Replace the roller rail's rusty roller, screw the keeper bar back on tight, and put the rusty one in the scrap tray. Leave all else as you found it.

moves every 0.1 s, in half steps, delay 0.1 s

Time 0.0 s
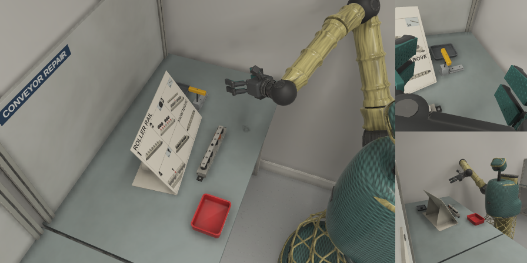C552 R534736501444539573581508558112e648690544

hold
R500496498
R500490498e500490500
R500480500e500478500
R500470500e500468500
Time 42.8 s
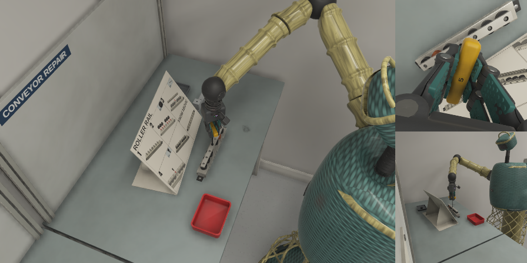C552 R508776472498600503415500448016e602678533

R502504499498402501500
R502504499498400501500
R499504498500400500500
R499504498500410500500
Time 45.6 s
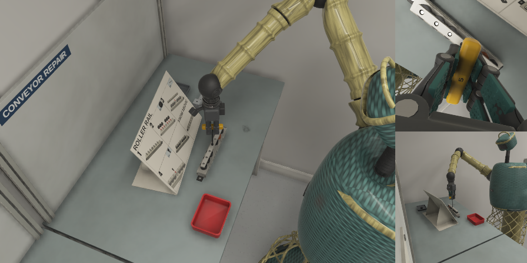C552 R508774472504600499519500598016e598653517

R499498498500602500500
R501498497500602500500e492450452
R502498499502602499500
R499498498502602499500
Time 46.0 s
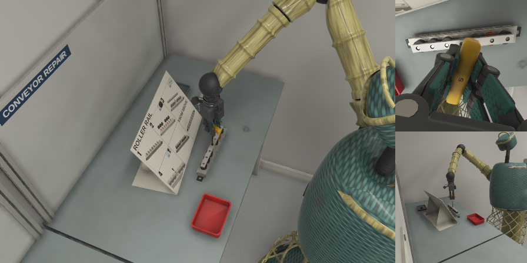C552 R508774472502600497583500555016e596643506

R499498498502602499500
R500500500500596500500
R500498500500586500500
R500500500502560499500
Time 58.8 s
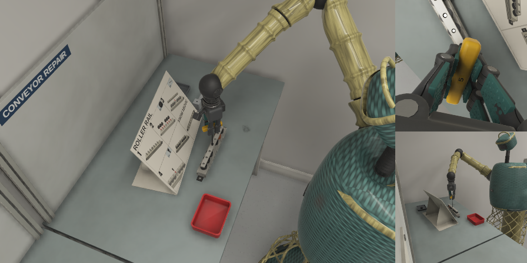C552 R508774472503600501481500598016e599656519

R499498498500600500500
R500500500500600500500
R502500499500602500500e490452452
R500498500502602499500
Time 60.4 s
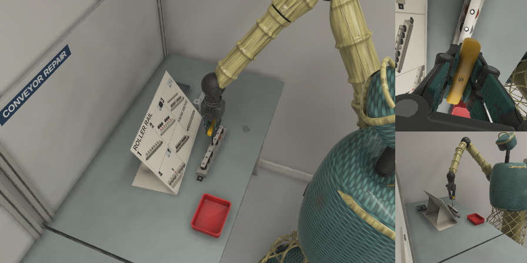C552 R508775472499600497594500465016e590631488

hold
hold
R500502500500476500500e503508514
R500502500500446500500
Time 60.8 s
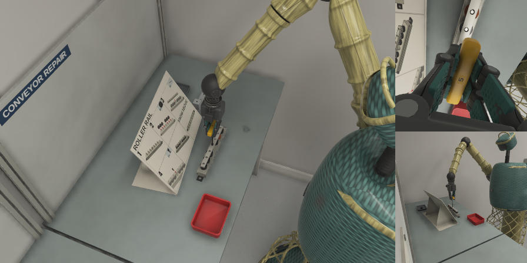C552 R508775472499600497594500467016e590632489

R500502500498422501500
R500502500498404501500
R500502500498396501500
R500502500497394499500e518554568
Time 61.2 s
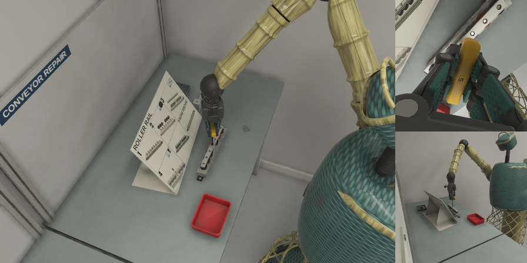C552 R508775472501600498596499529016e594641503

R500502500497396499500
R500502500498396501500
R500502500496394501500
R500502500497394499500
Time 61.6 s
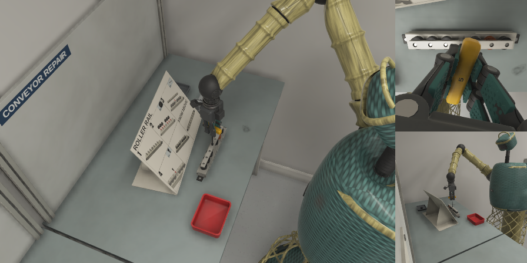C552 R508775472503600500545499589016e597652514

R500502500498396501500e508542538
R502502499498396501500
R502502499498394501500
R500502500497394499500
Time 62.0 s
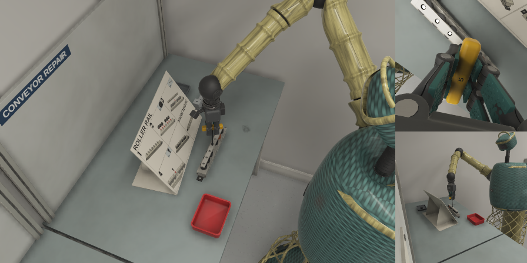C552 R508775472502600502468499595016e599660522

R499502498499394498500
R499502498500398500500
R501502497500408500500
R502502499498426501500
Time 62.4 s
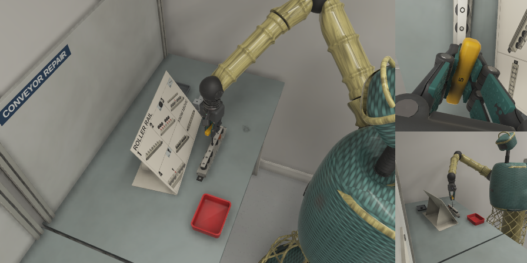C552 R508775472501600503410499544016e600668527

R500502500498458501500
R500502500499486498500
hold
hold
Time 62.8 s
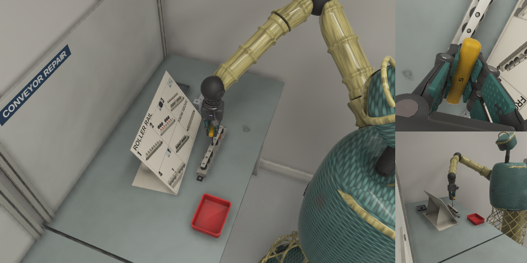C552 R508775472500600503402500518016e601670529

R499488498
R499472503500502500500
R496470519500514500500
R494476539500532500500
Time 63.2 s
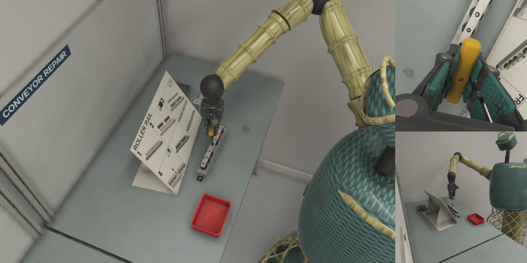C552 R508772473501600503402500520016e603668529

R486486570500554500500
R481494595500572500500
R479502607500582500500
R478504611501584502500
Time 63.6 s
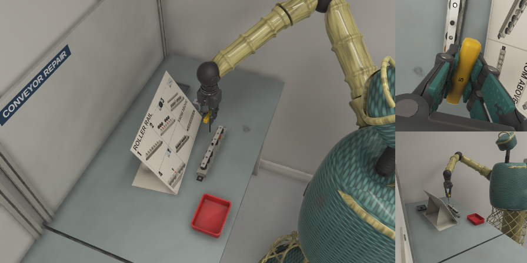C552 R505769487502600502416500555016e606668530

R478508611503584501500
R480512609502584499500
R480518609502584499500
R479522607502582499500
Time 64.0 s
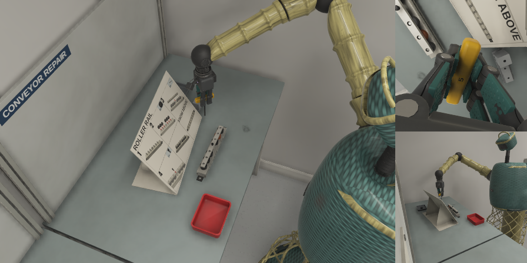C552 R499771514503600500474501597016e608670531

R480524598504574499500
R484522586504566499500
R488516563503550501500
R492510540503532501500
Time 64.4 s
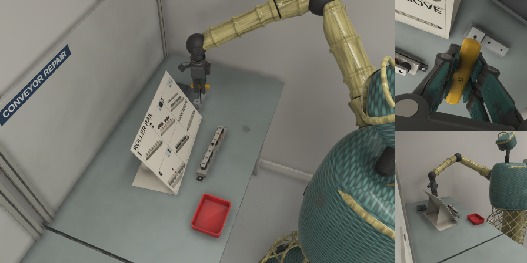C552 R495776535503600499528500596016e604673532

R496504519503514501500
R497500503502504499500
hold
R499498498500500500500
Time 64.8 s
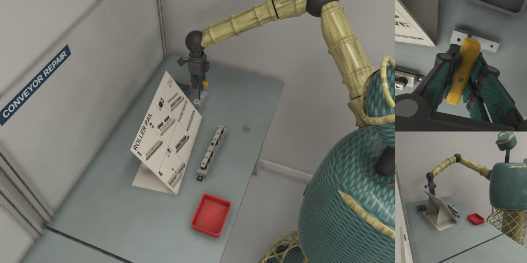C552 R494778539503600499538500592016e603673531

hold
hold
R499500496
R494502496
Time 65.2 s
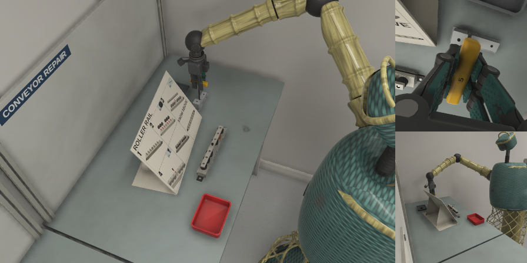C552 R494777539503600499538500592016e603673531

R490504495
R490504495
R492506497501500502500
R494506496
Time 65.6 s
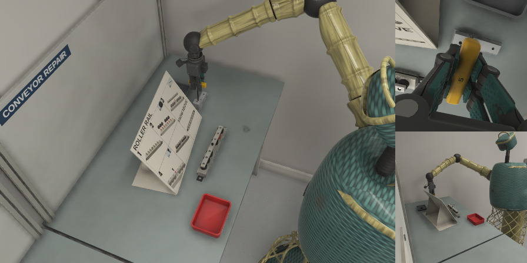C552 R492779538503600499538500592016e601674531

R497506497
R497506499
R497506499
R499508498
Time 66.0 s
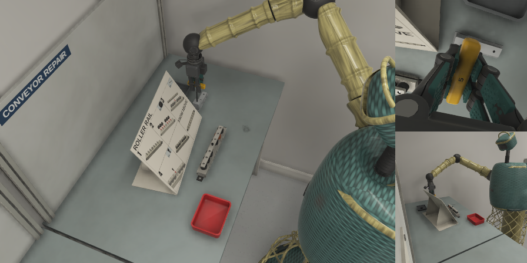C552 R492780538502600499538500592016e600675531

R501508497
R502510499
R500510500
R500510500
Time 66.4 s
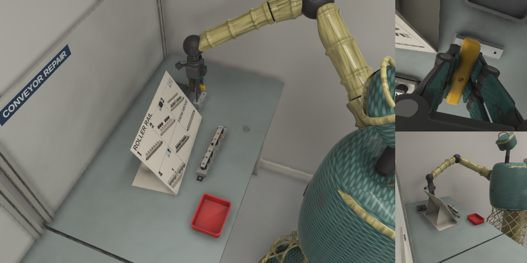C552 R492782538502600499538500592016e600676531

R499510498
R499510498
R499508498
R500508500
